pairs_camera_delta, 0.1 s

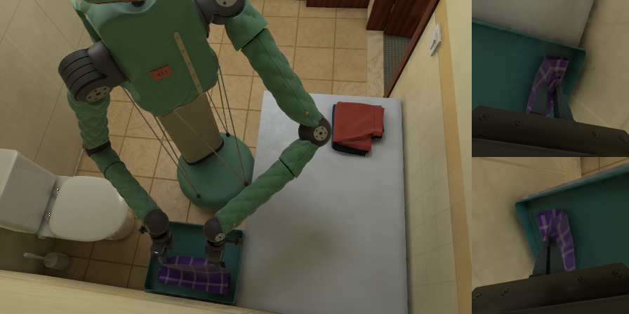R -286 409 1436, 3 81 59, 18 -59 79, 2. L -68 428 1406, 3 80 60, -18 59 -79, 12. Base. Camera 1547, -11 -38 -92

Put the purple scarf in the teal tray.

R: position x=+3 y=-10 z=+20 rotation rx=-0.1 ry=-0.3 rz=+0.0 grip=+2 | L: position x=+4 y=-8 z=+17 rotation rx=-0.4 ry=-0.2 rz=+0.1 grip=-5 | base forward=+0 left=+0 turn_left=+0.0
